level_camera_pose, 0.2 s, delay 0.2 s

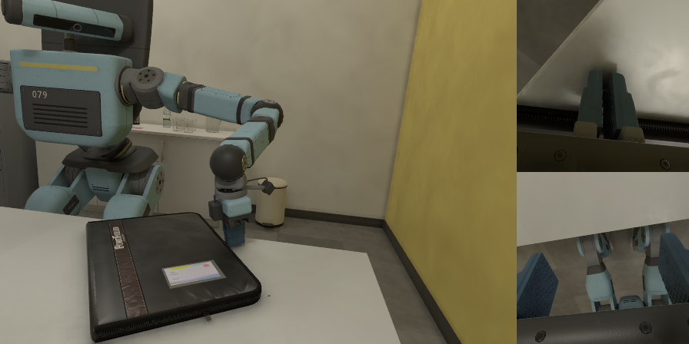R -691 49 702, 0 100 0, -99 0 14, 94. L -29 319 700, 13 99 6, 45 -1 -89, 6. Camera 337, 2 23 97, 100 -7 0
R327512426500600500401500514094 L493580425513599506545499411006

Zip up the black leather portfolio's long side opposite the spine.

L488580435516598508545500411000
